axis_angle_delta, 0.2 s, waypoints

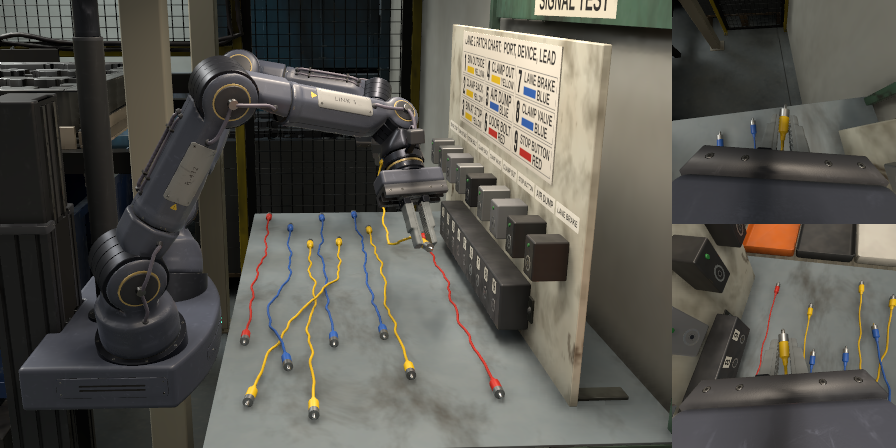R 549 -229 163, 17 -62 -76, -96 -27 0, 14. L 548 466 157, 14 63 -77, 98 -21 0, 14. Base. Camera 361 -1406 532, 4 96 -28, 100 -4 0

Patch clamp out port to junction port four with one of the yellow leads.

right position: -0.9 1.6 2.1; rotation: 0.00 0.01 1.00 9.5; gripper: 0.0
left position: -0.7 -2.8 1.7; rotation: -0.01 0.01 -1.00 6.0; gripper: 0.0
base: 0.0 0.0 0.0
